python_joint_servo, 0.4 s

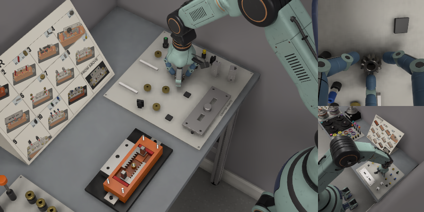R joints 13 39 94 2 40 -70, 511 -118 18, 0 0 -100, 56 83 0, 43, tips 0 -29 147, 25 15 146, -26 15 146. Torso joints 287. Base. Camera 47 704 1153, 32 -49 -81, -83 -56 0
arm.servo_j([0.219, 0.680, 1.647, 0.040, 0.693, -1.227])
arm.gripper.move(0.043)
arm.move_thumb(0.000, -0.029, 0.147)
arm.move_index(0.025, 0.015, 0.146)
arm.move_middle(-0.026, 0.015, 0.146)
torso.move(0.287)
base.move(0.000, 0.000, 0.000)

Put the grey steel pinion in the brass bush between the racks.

arm.gripper.move(0.032)
arm.move_thumb(0.000, -0.023, 0.147)
arm.move_index(0.021, 0.012, 0.146)
arm.move_middle(-0.022, 0.013, 0.146)
